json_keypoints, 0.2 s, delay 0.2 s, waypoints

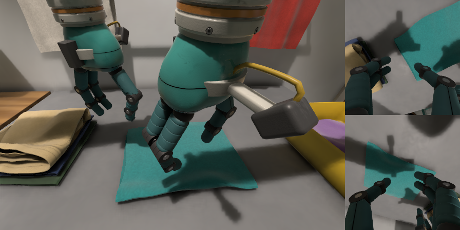R 342 -38 897, 16 3 -99, -49 87 -5, 49, tips 0 -34 145, 12 32 147, -12 32 147. L 442 96 896, 10 -3 -99, -45 -89 -2, 49, tips 0 34 146, 12 -32 147, -12 -33 147. Base. Head -3 35. Camera 196 -5 1052, 82 -4 -57, -5 -100 0
{"right": {"points": [323.0, -41.4, 1015.3, 358.6, -67.9, 898.6, 324.6, -8.1, 895.0], "thumb": [0.0, -33.6, 145.2], "index": [11.5, 32.4, 146.5], "middle": [-11.5, 32.5, 146.6]}, "left": {"points": [429.9, 99.3, 1015.8, 426.8, 65.0, 895.7, 457.5, 126.7, 897.1], "thumb": [0.0, 33.7, 145.6], "index": [11.5, -32.4, 146.7], "middle": [-11.5, -32.5, 146.5]}, "base": [0.0, 0.0, 0.000], "head": [-0.051, 0.611]}

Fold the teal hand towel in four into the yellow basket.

{"right": {"points": [328.3, -24.6, 1015.6, 357.1, -53.9, 897.8, 331.3, 9.5, 895.6], "thumb": [0.0, -33.5, 145.2], "index": [11.5, 32.7, 146.5], "middle": [-11.5, 31.8, 146.6]}, "left": {"points": [445.4, 96.4, 1015.0, 443.1, 62.2, 895.0, 466.6, 126.5, 895.8], "index": [11.5, -32.5, 146.8], "middle": [-11.5, -32.3, 146.6]}, "base": [-0.6, 0.0, 0.000], "head": [-0.051, 0.597]}
